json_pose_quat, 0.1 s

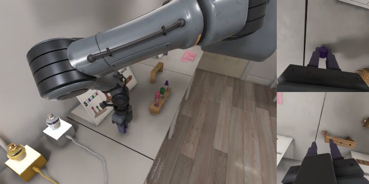R 353 -380 957, 0 0 -100, -43 90 0, 42. L 322 247 829, 0 0 -100, 0 -100 0, 24. Camera 46 624 1440, 35 -68 -64, -89 -46 0
{"right": {"position": [0.353, -0.380, 0.957], "rotation": [0.000, 0.219, -0.976, -0.001], "gripper": 0.042}, "left": {"position": [0.322, 0.247, 0.829], "rotation": [0.001, -1.000, -0.002, -0.001], "gripper": 0.024}}

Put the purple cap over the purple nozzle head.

{"right": {"position": [0.353, -0.379, 0.957]}, "left": {"position": [0.322, 0.247, 0.846], "rotation": [0.001, -1.000, -0.003, -0.002], "gripper": 0.018}}
